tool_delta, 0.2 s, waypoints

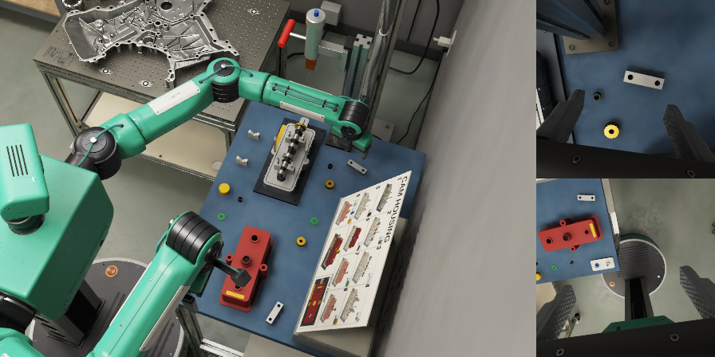R -116 1149 398, 0 100 0, -34 0 -94, 110. L 257 1549 949, 9 99 14, 82 1 -58, 84. Base. Camera 1672, 1 88 48, 100 -1 0

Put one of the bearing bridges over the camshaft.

R500500500 L507524537499504504500 B500500500
